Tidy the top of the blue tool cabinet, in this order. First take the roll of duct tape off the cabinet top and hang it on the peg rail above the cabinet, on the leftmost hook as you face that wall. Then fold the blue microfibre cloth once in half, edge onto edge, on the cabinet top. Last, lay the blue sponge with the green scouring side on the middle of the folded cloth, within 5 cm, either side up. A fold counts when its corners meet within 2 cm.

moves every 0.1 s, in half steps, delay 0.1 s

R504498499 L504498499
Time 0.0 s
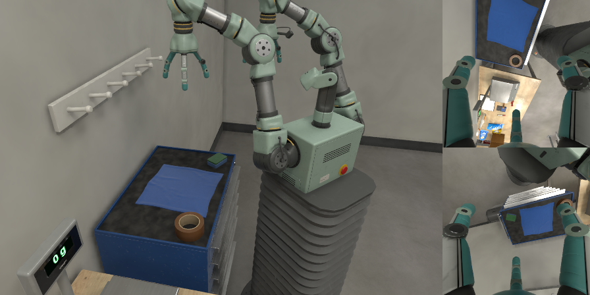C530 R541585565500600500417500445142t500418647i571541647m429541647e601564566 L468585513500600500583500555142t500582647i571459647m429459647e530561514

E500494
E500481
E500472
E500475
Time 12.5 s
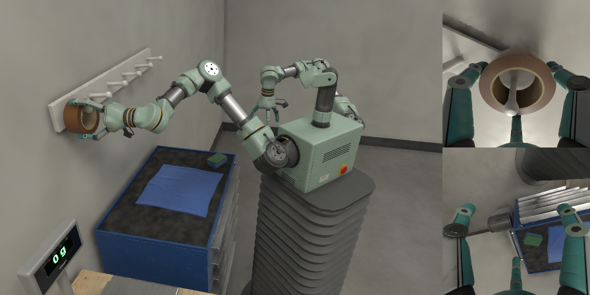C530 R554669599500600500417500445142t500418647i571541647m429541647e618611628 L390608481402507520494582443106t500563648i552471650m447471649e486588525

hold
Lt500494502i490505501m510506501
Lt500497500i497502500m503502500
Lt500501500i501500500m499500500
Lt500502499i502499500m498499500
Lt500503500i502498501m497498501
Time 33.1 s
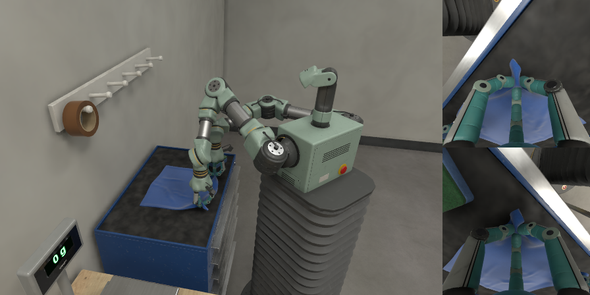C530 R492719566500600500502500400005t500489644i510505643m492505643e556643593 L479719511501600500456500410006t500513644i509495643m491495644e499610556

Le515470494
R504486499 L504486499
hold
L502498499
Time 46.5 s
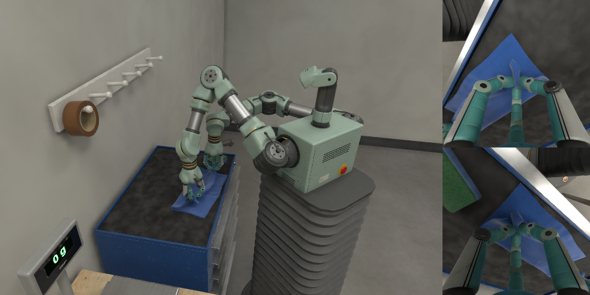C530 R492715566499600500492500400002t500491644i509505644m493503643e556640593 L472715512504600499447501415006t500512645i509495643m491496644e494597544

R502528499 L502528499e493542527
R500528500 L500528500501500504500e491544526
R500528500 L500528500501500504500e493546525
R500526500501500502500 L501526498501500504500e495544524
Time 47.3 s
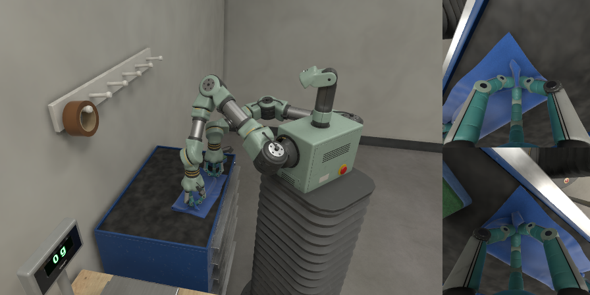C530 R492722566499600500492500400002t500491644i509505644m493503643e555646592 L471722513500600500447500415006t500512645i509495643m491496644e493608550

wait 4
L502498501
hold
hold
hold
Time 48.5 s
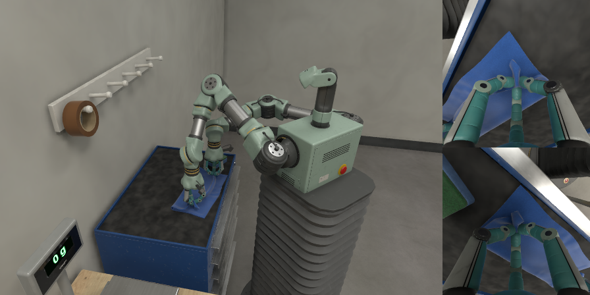C530 R491719566499600500492500400002t500491644i509505644m493503643e556643593 L471719513500600500447500415006t500512645i509495643m491496644e496606552

R504470499 L504470499
R504482499 L503484497
hold
hold
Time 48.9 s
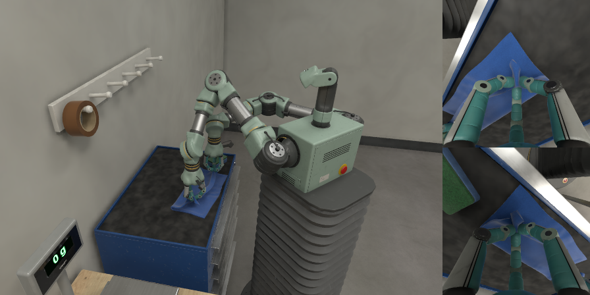C530 R491715566499600500492500400002t500491644i509505644m493503643e556640593 L471715513500600500447500415006t500512645i509495643m491496644e498604551

hold
hold
R504502499t500510495i485491490
R504504499t500506497i490494494m509496495
Rt500492501i504502500m494505501
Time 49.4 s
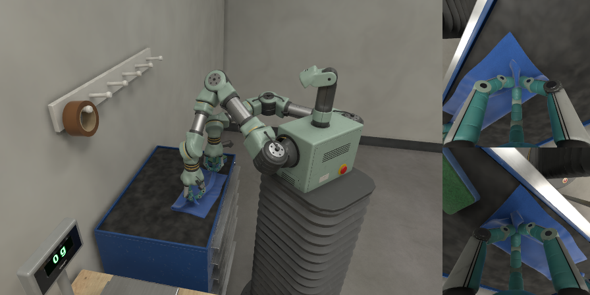C530 R491715566499600500492500400002t500491644i509505644m493503643e556641593 L471715513500600500447500415006t500512645i509495643m491496644e497604551

Rt500480502i515509502m482511503
R504498499t500479502i517510502m480513503
R504498499i515509502m484510503
Rt500495501i507504501m493504501
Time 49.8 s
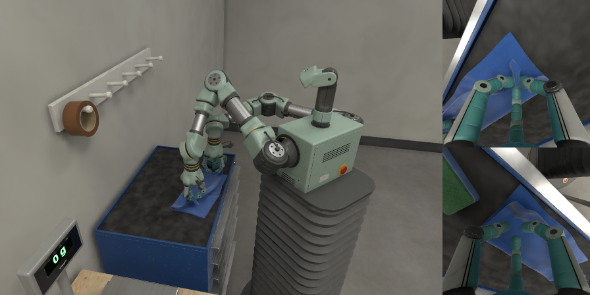C530 R491716566499600500492500400037t500472646i522513646m478513646e556641593 L471715513500600500447500415006t500512645i509495643m491496644e497604551

Ri502501500
hold
hold
L504500499
L502504499t500493496i491506495m510505494
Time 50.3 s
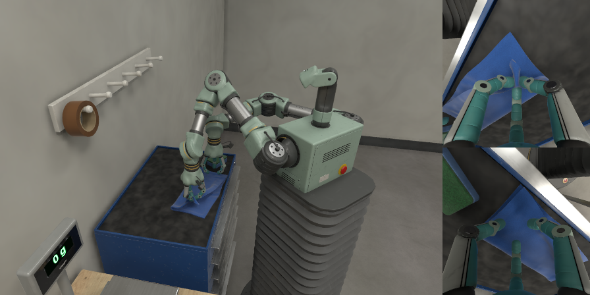C530 R491716566499600500492500400044t500470647i526515647m474515647e556641593 L471715513500600500447500415006t500512645i509495643m491496644e497604551

Lt500507500i506497501m495496500
Lt500516502i516491503m485490502
L504498499t500518502i518490503m483488502
Li515491503
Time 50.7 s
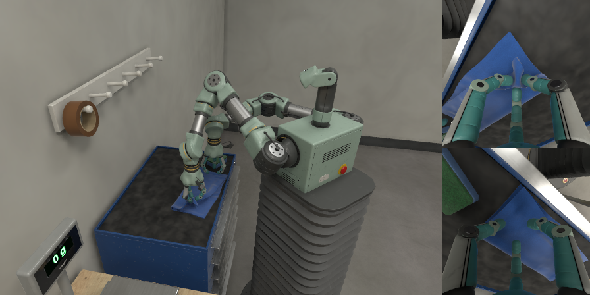C530 R491716566499600500492500400044t500470647i526515647m474515647e556641593 L470716513500600500447500415032t500526646i520489646m480489645e497604552

Lt500505501i506496501m493496501
Lm498499500
Lt500499500
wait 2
R508482519495494506500t500492500i507504500m493504500 L504474499
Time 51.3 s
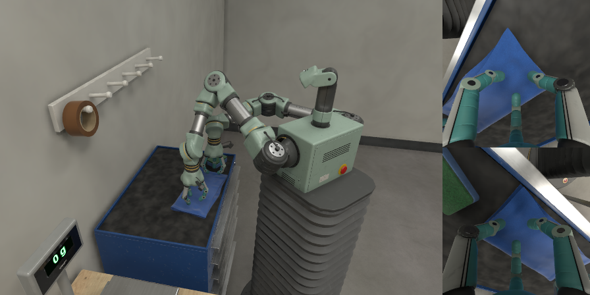C530 R491716566499600500492500400044t500470647i526515647m474515647e556641593 L471716513500600500447500415045t500530647i526484647m474485646e497604552

R512466540491490511500t500483500i514508500m486508500 L501450496
R519450563487484519500t500476500i521512500m479512500 L484422480500498500500
R521446571483480522500t500480500i518510500m482511500 L465414460500496500500
R523450579482478524500i512507500 L445416439500494500500
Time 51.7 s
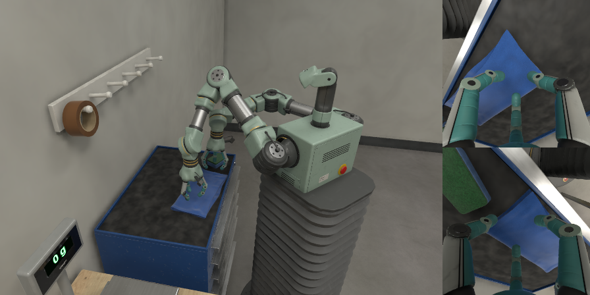C530 R493709575490599493501493400086t500448647i544525647m456525647e564639604 L468705510500600500448500415045t500530647i526484647m474485646e500596547

R520458582480474525500 L432424424500492500500e464460434
R520470584479474527500 L424430418500492500500
R519478586477472530500 L421432417500492500500
R521484586477472530500 L424434420500492500500
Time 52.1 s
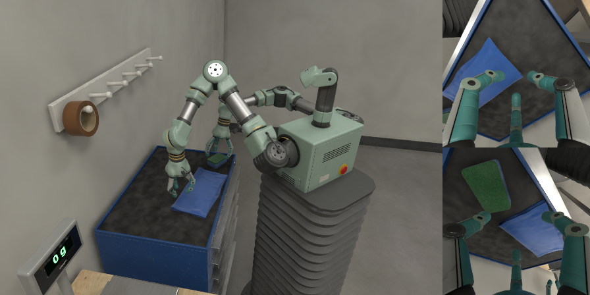C530 R496703591475594476521481404097t500443647i549528647m451529647e578641618 L453692495501600501452501412045t500530647i526484647m474485646e493589535

R522488583477474528500 L430436425498492501500
R521490571482478524500 L442444436498494501500
R516494554485482519500 L456454448
R509494531 L474472468501498502500
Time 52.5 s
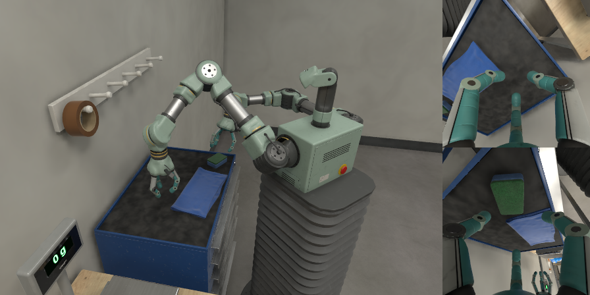C530 R498702602468587463535475410097t500443647i549528647m451529647e588648625 L443683485501600500455500411045t500530647i526484647m474485646e487587526

R506496513495494506500
hold
hold
R504498499
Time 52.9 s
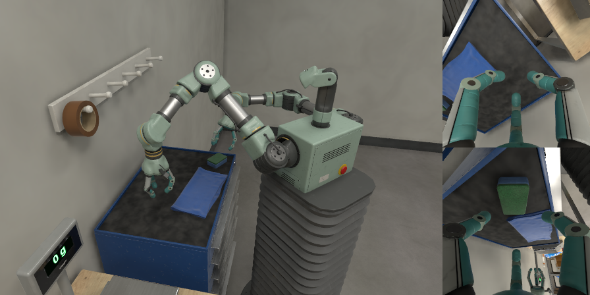C530 R499701603467585460538474411097t500443647i549528647m451529647e589649625 L441682483500600500456500410045t500530647i526484647m474485646e486587524

hold
L504496499
R501508496
R495524491
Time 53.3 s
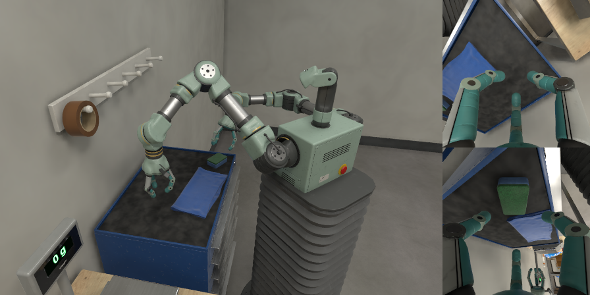C530 R498702603466586460538474411097t500443647i549528647m451529647e589649625 L442682483500600500456500410045t500530647i526484647m474485646e486587524

R489544484
R484560482
R484564482t500503500i497498500m503498500
R487562485t500507500i492496500m508495500
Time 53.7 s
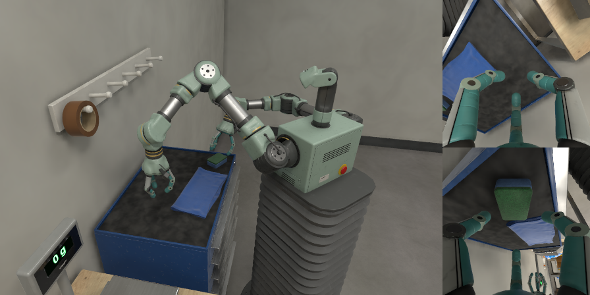C530 R496711601467586460538474411097t500444647i549528647m451528647e586655623 L441682483500600500456500410045t500530647i526484647m474485646e486587524

R492552488t500502500i499499500m501499500
R497546490t500505500i495497500m505497500
R500534494t500498500i503501500m497501500
Rm498501500
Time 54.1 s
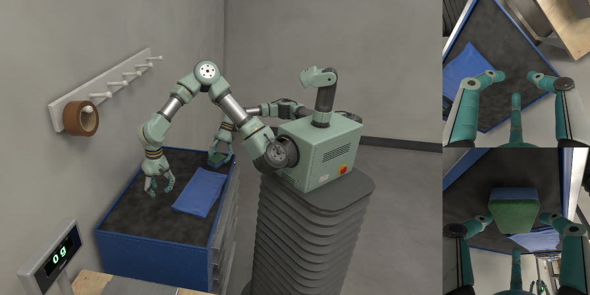C530 R494720599467586460538474411086t500449647i544525647m456526647e584661621 L441682483500600500456500410045t500530647i526484647m474485646e486587524

hold
hold
Rt500508500i492496500m508496500
Rt500511500i490495500m510494500
R504498499t500511500i490495500m510494500
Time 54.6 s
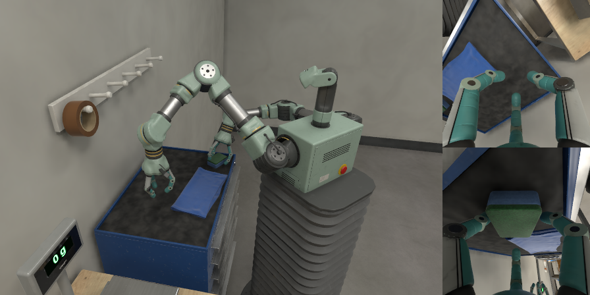C530 R494721599467586460538474411085t500450647i544525647m456525647e584661621 L441682483500600500456500410045t500530647i526484647m474485646e486587524

Rt500503500i498499500m502499500
Rt500505499i494496499m506497499
Rt500509498i489493498m510494498
Rt500511498i486492497m513493497
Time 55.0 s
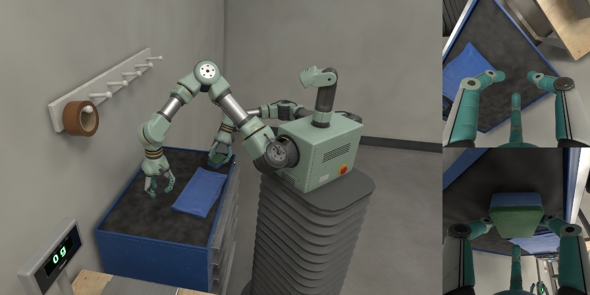C530 R494721599467586460538474411070t500457647i537522647m464521647e584661621 L441682483500600500456500410045t500530647i526484647m474485646e486587524

Rt500510498i488492497m511494497
Rt500510498i489492497m508495498
Rt500508499i493494499m504498500
Rt500506499i496495499m500500501
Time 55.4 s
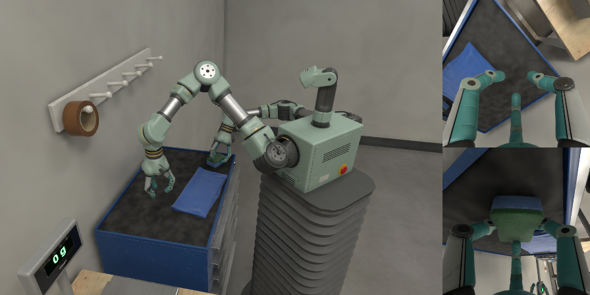C530 R494721599467586460538474411048t500464646i528518645m476514644e584661621 L441682483500600500456500410045t500530647i526484647m474485646e486587524

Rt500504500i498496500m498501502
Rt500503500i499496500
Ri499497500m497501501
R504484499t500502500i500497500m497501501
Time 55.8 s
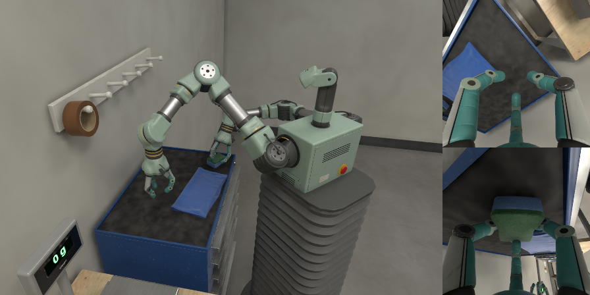C530 R494721599467586460538474411050t500465646i528519646m475515646e584661621 L441682483500600500456500410045t500530647i526484647m474485646e486587524

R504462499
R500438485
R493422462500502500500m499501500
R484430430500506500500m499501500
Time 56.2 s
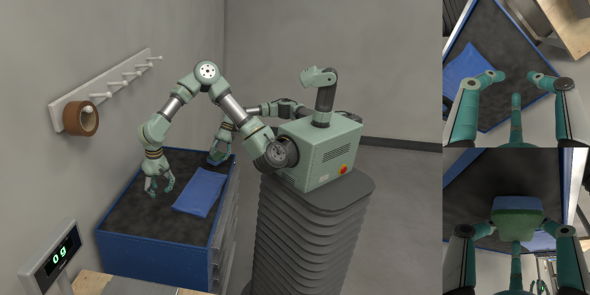C530 R493713597466586461538474411053t500464647i530520647m472516646e584657621 L442682483500600500456500410045t500530647i526484647m474485646e486587524

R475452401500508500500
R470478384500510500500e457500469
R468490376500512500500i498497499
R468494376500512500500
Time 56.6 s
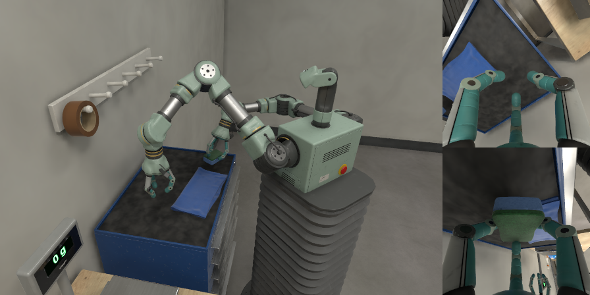C530 R488707579464586463533474409054t500464647i531520647m472516646e578654617 L441682483500600500456500410045t500530647i526484647m474485646e486587524

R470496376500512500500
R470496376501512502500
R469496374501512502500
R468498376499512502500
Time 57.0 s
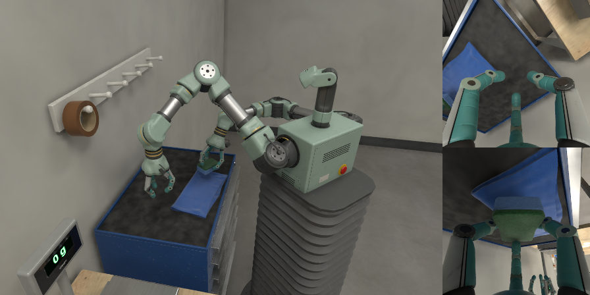C530 R482707560462586465527474407055t500464647i531521647m472516646e568654608 L441682483500600500456500410045t500530647i526484647m474485646e486587524

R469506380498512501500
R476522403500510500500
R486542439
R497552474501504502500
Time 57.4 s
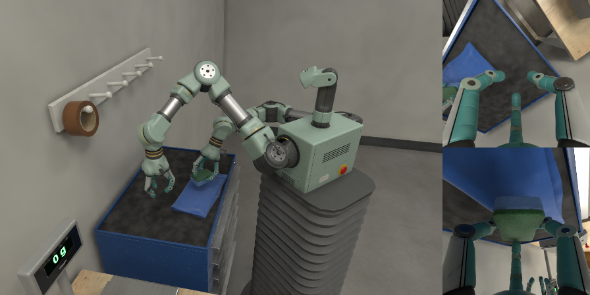C530 R476711539460586468520474405055t500464647i531521647m472516646e559655597 L441682483500600500456500410045t500530647i526484647m474485646e487587524

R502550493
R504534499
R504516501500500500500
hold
